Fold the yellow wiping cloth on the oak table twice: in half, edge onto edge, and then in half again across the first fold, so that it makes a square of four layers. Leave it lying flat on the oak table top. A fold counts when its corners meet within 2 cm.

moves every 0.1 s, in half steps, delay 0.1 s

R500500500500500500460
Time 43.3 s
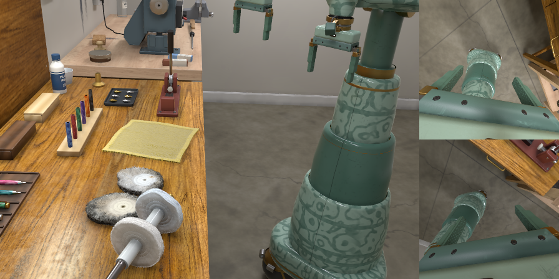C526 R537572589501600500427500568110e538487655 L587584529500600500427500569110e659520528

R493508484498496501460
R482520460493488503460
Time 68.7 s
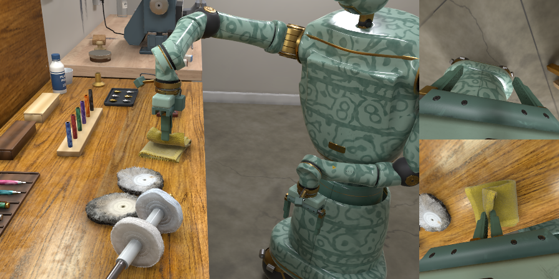C526 R477626502499600493520507598008e500560575 L587714529500600500427500569110e659654524

R497518493
R500504500
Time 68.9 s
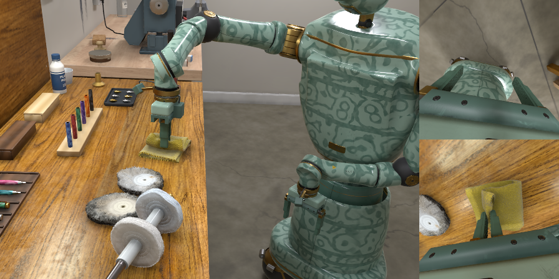C526 R476630500499600493520507598008e500563572 L587714529500600500427500569110e659654524

R501500502500500500500
hold
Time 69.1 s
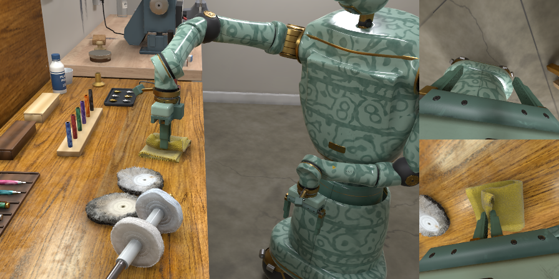C526 R476630500498600493520507598008e500563572 L587714529500600500427500569110e659654524

hold
R499496487
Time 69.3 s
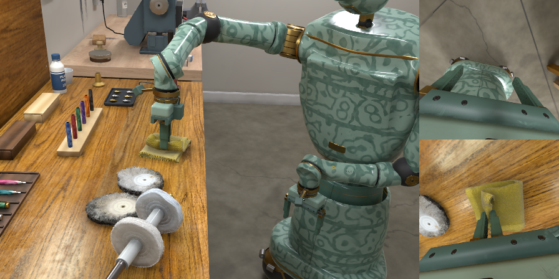C526 R476630500499600493520507598008e500563572 L587714529500600500427500569110e659654524

R496496476500500500510
R497498475
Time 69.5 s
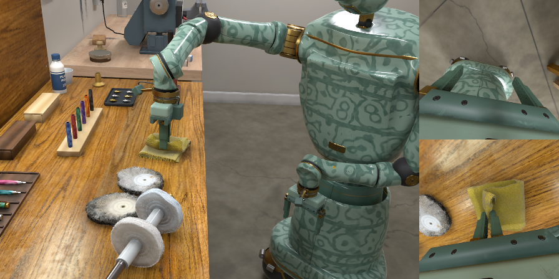C526 R476630498499600493520507598010e500563571 L587714529500600500427500569110e659654524

R498500481500500500517
R497498484
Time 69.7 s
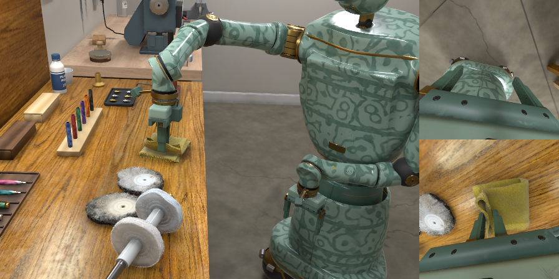C526 R476630496499600493520507598031e502564567 L587714529500600500427500569110e659654524

R497498484500500500511
R499500487
